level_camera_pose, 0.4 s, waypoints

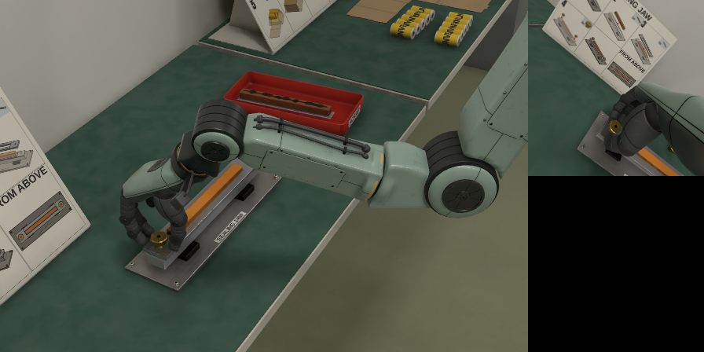R -199 813 907, 0 100 1, -89 0 46, 38, tips 20 28 149, 31 84 150, 8 85 150, -13 48 80. Camera 1737, -2 61 79, 100 4 0
R450703477500600501411500546038t500500500i500500500m500500500r500500500

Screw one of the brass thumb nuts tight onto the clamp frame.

R450703477500600500400500505037t500501500
